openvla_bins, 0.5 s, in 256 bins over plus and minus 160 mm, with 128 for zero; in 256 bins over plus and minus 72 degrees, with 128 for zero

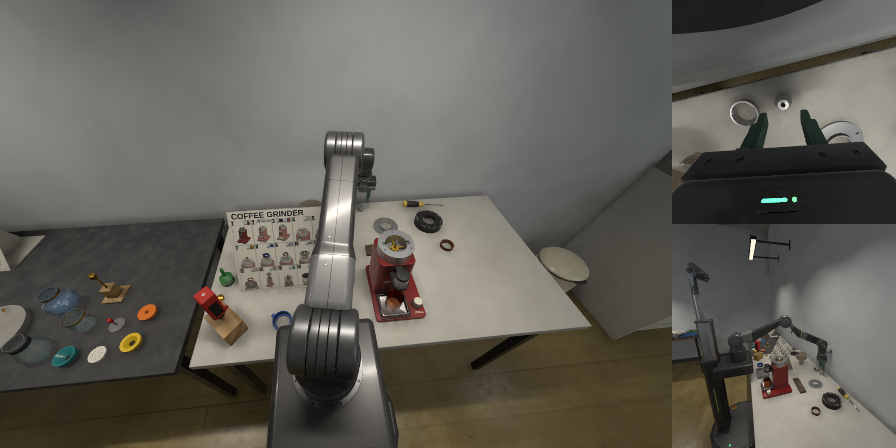R 119 -119 1132, 1 65 76, 100 3 -4, 46. Base. Camera 817, 0 -69 -73

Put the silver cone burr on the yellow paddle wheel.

128 133 135 128 128 128 115 128 128 128
